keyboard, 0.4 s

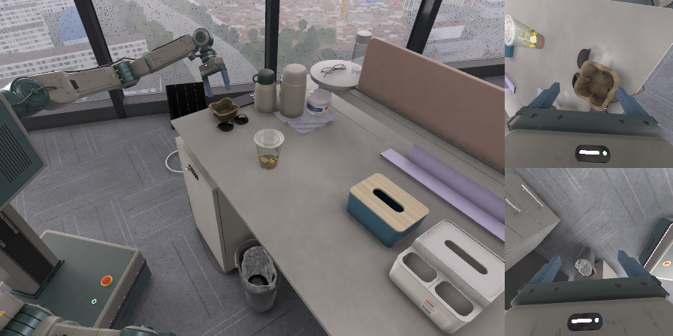R -182 820 205, 18 97 16, -98 17 7, 110. L -147 643 1127, 26 81 -53, -69 54 48, 110. Camera 1503, -1 69 72, 100 1 0

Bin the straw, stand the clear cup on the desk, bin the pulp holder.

L> a13 f1 w36 i7 e11
